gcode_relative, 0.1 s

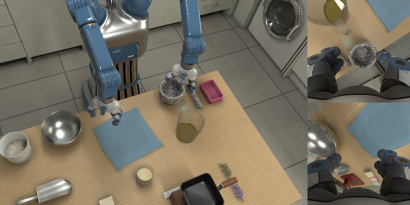R 633 -252 182, 8 -15 -99, 55 83 -8, 73, tips 0 -48 116, 15 47 118, -15 47 118. L 610 105 206, 10 -14 -98, -54 -84 7, 71, tips 0 47 116, 15 -46 118, -15 -46 118. Camera 1215 -388 1238, -46 28 -84, 40 91 9

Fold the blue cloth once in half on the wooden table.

T1 G91 G1 X5.9 Y-1.8 Z-9.5 A-0.6 B-1.4 C-3.4 S67.3
T1 M100 (thumb) 0.0 5.2 0.1
T1 M100 (index) 0.0 -3.7 0.0
T1 M100 (middle) 0.0 -3.7 0.0
T2 G91 G1 X4.5 Y-18.1 Z-7.5 A-0.8 B-0.9 C-3.4 S59.8
T2 M100 (thumb) 0.0 13.6 1.0
T2 M100 (index) 0.0 -10.4 1.0
T2 M100 (middle) 0.0 -10.4 1.0
